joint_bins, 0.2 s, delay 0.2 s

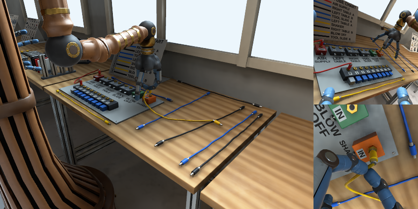R joints -46 -11 38 107 7 -98 78, 470 -235 86, 0 0 -100, 36 -93 0, 0, tips 0 -9 166, 115 0 177, 0 9 166, -116 0 177. L joints 13 -56 33 98 126 -90 34, 122 297 244, 84 -55 2, -19 -26 95, 195, tips 0 110 179, 110 0 179, 0 -109 179, -109 0 179. Torso joints 622. Camera -220 -1006 505, 63 64 -44, 72 -70 0

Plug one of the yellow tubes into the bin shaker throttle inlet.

128 128 128 127 128 129 128 1 128 128 128 128 128 128 128 128 128 128 128 128 128 128 128 128 128 128 128 255 128 128 128 128 128 128 128 128 128 128 128 128 128
